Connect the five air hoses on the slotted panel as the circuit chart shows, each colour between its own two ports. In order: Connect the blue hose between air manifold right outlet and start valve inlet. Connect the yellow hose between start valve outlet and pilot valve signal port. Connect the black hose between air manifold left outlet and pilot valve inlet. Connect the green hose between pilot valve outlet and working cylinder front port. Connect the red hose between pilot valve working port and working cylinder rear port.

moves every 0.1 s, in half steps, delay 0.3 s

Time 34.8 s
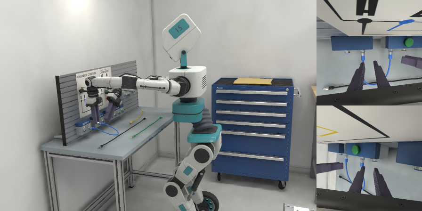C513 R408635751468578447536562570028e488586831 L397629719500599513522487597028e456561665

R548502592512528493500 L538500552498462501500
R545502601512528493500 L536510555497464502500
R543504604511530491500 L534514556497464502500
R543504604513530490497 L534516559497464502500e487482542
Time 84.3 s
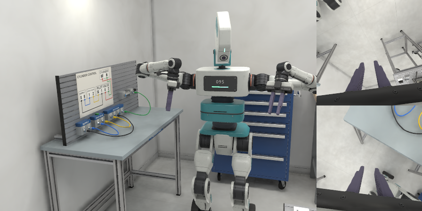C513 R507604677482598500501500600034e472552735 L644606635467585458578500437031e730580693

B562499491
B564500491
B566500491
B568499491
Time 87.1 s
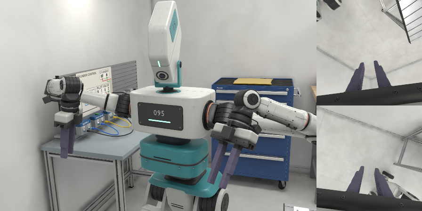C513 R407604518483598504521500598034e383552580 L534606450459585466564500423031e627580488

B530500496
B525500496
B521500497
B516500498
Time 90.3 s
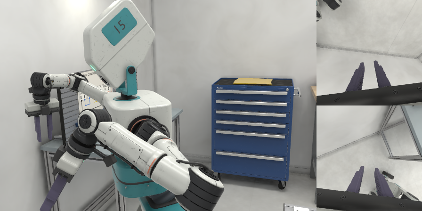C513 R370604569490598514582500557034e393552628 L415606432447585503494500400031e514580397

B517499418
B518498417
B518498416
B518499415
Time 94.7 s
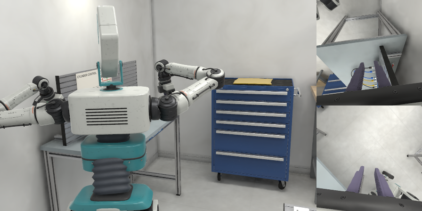C513 R513605656517598505530500405034e564552614 L364607656519584550407500536031e306582571

L432530538503500501500
L434530542504498500500
L436532541
L439532542
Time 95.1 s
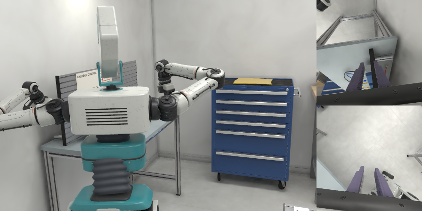C513 R513605656517598505530500405034e564552614 L347614664521584551407500538031e307586566

L449534545503500501500
L465534547
L484530548
L500528548
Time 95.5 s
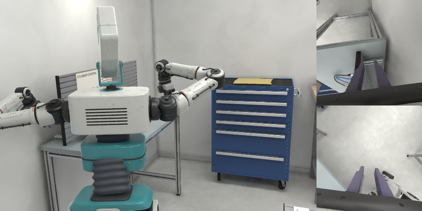C513 R513605656517598505530500405034e564552614 L335620673521583552407500537031e307585567

L510528547502498499500
L515526547
L517526546
L516524544
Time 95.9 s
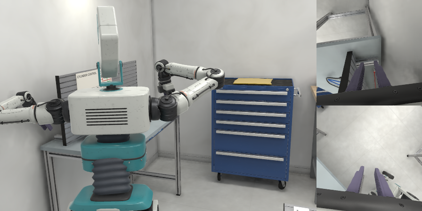C513 R513605656517598505530500405034e564552614 L331628685521582553407500538031e306580574

L514522540
L512518533
L508510518
L503504505
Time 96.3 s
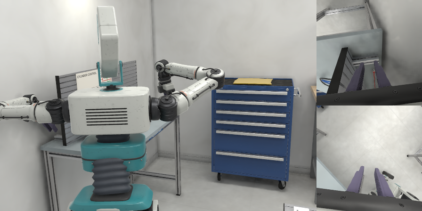C513 R513605656517598505530500405034e564552614 L335634695522582553407500537031e306576584

hold
hold
L506500510500500500519
L513498523500500500533
L519498533e509482536
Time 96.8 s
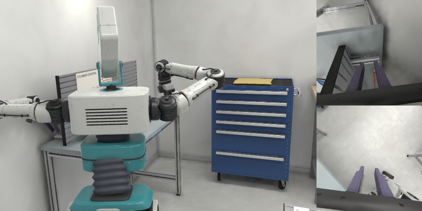C513 R513605656517598505530500405034e564552614 L336636698521582553407500537031e307575589

L518500540e510476542
L520500551
L521502557
L522504559
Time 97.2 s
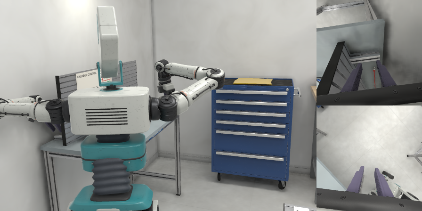C513 R513604656517598505530500405034e564552614 L339636702521582553407500537056e308573594

L522506559
L521512557
L521518557
L520520555
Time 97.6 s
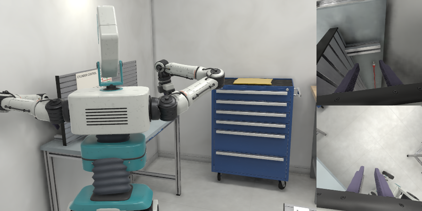C513 R513605656517598505530500405034e564552614 L344636714522582553407501537064e312568607

L519522554
L518522547
L515518540
L508510523
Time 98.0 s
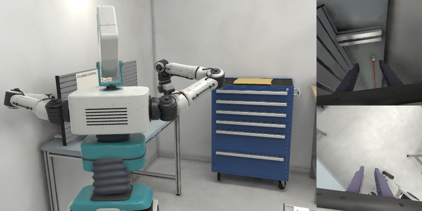C513 R513605656517598505530500405034e564552614 L348639725522582553407501537064e319568619

hold
hold
hold
L501510506
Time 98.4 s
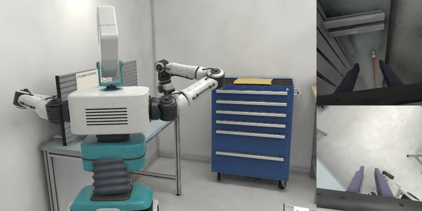C513 R513605656517598505530500405034e564552614 L352644735522582553407501537064e325570628

L501522511
L504526511
L503524510
L501522506
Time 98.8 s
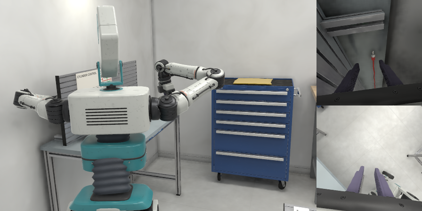C513 R513605656517598505530500405034e564552614 L352645736521582553407500537064e326571628

L502520503
L502512503
hold
hold
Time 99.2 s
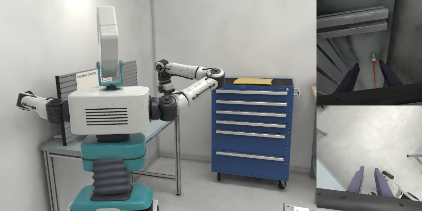C513 R513605656517598505530500405034e564552614 L353650738521582553407500537064e328574631

L499500498501500502460
L497500499501500502460
L500500500500500500460
L500500500500500500460
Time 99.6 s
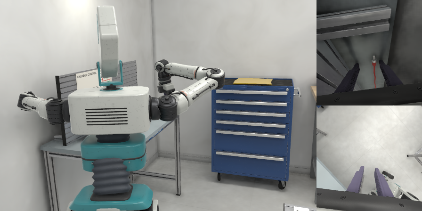C513 R513605656517598505530500405034e564552614 L353652738521582553407500537064e328575631

L500500500500500500470
hold
L500500500
hold
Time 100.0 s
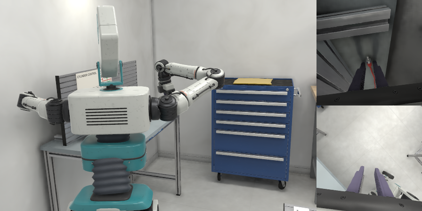C513 R513605656517598505530500405034e564552614 L353652738521582554407500537024e328574631

hold
hold
L496478493e494482494
L494456485
L494442481
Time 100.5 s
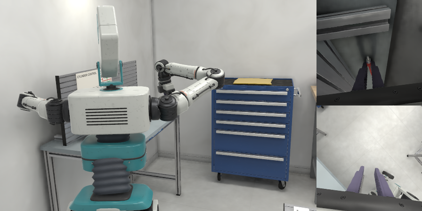C513 R513605656517598505530500405034e564552614 L353652738521582554407500537013e328574631

L494438478
L491430475502500499500
L489424472505500497500
L488418467509502495500
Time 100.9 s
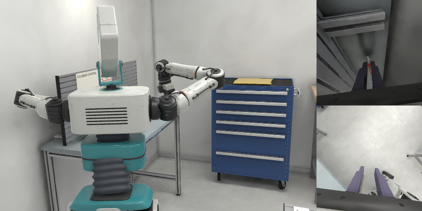C513 R513605656517598505530500405034e564552614 L352644735521582554407499537013e325570627

L487412466513502495500
L489410465515500494500
L489410465515500494500
L486412464515500494500
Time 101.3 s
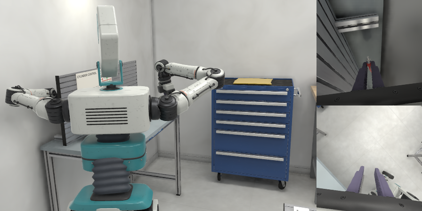C513 R513605656517598505530500405034e564552614 L350627729522579557407499537013e318565618

L486412464515500494500
L486410464515502494500
L486410464515502494500
L486410464515500494500
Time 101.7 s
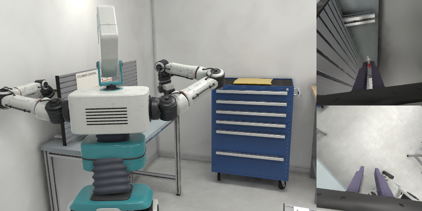C513 R513605656517598505530500405034e564552614 L347607721526570566407499537013e311565604

L489408465515500494500
L489408465515500494500
L486410464515500494500
L486410464515502494500
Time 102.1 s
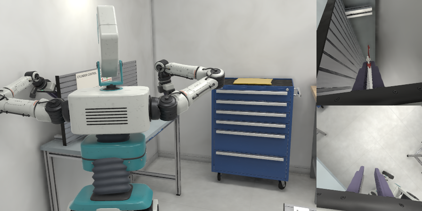C513 R513605656517598505530500405034e564552614 L343587713529561574407499537013e308568593

L486410462515502494500
L485414458515500494500
L485422449513500495500
L481436435511500496500
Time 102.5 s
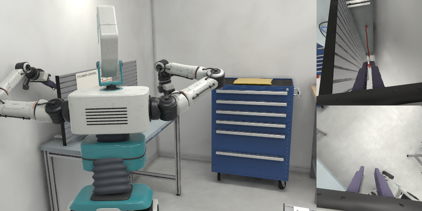C513 R513605656517598505530500405034e564552614 L340566705532550580407500537013e307570587

L477452423508500498500e498530471
Re499506503 L477470414e499538473
L477484410
L477490407
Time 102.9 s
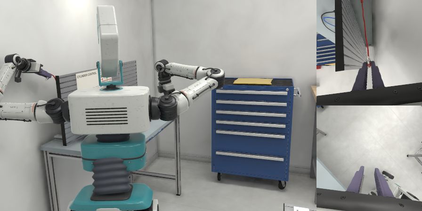C513 R513605656517598505530500405034e564552614 L337550695534542584407500537013e306573582

L480498408
L494498412
L511498418
L528498440
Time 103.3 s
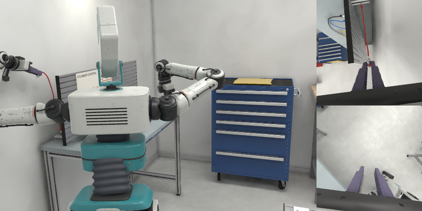C513 R513605656517598505530500405034e564553614 L330544673534539586407500537013e306582576

L539500467
L527502487
hold
L500500500
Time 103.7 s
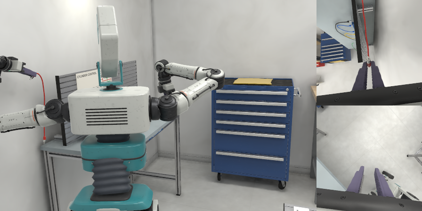C513 R513605656517598505530500405034e564553614 L331543656534539586407499537013e307587572

L500500500502500499500
hold
hold
hold
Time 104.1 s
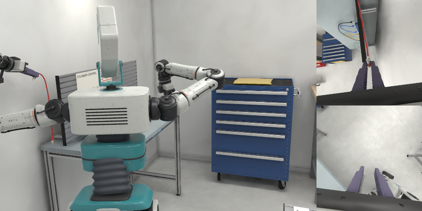C513 R513605656517598505530500405034e564553614 L335544654534539585407500537013e307588571

hold
hold
hold
hold
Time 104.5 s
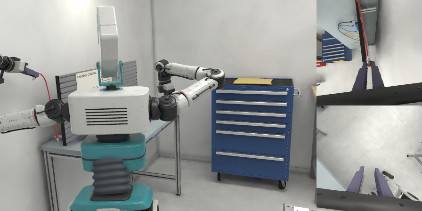C513 R513605656517598505530500405034e564553614 L335544654534539586407500537013e307588571

hold
hold
hold
hold
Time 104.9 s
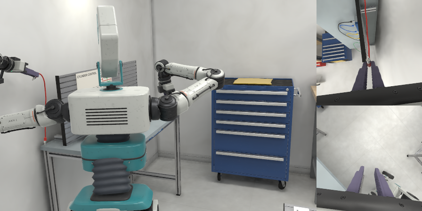C513 R513605656517598505530500405034e564553614 L335544654534539586407500537013e307588571

hold
hold
hold
hold
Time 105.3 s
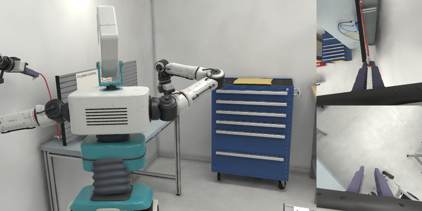C513 R513605656517598505530500405034e564553614 L335544654534539586407500537013e307588571

hold
hold
hold
hold
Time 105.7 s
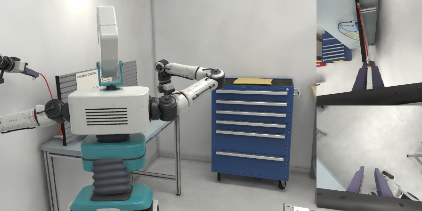C513 R513605656517598505530500405034e564553614 L335544654534539586407500537013e307588571

hold
hold
hold
hold
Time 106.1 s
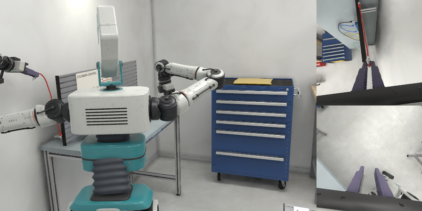C513 R513605656517598505530500405034e564553614 L335544654534539586407500537013e307588571

hold
hold
hold
hold
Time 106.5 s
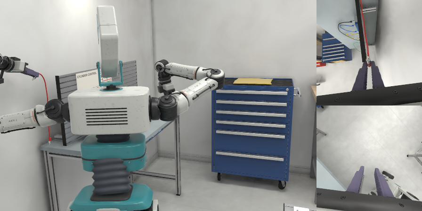C513 R513605656517598505530500405034e564553614 L335544654534539586407500537013e307588571

hold
hold
hold
hold
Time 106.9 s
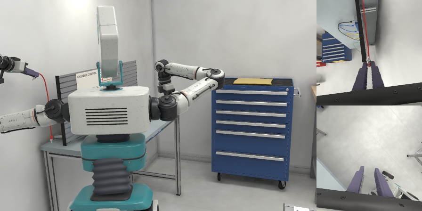C513 R513605656517598505530500405034e564553614 L335544654534539586407500537013e307588571

hold
hold
hold
hold
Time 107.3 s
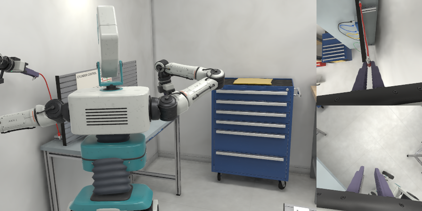C513 R513605656517598505530500405034e564553614 L335544654534539586407500537013e307588571

hold
hold
hold
hold
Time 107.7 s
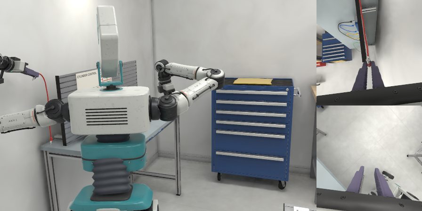C513 R513605656517598505530500405034e564553614 L335544654534539586407500537013e307588571

hold
hold
hold
hold
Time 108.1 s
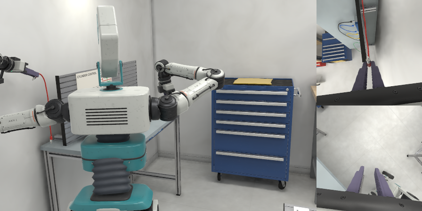C513 R513605656517598505530500405034e564553614 L335544654534539586407500537013e307588571

hold
hold
hold
hold
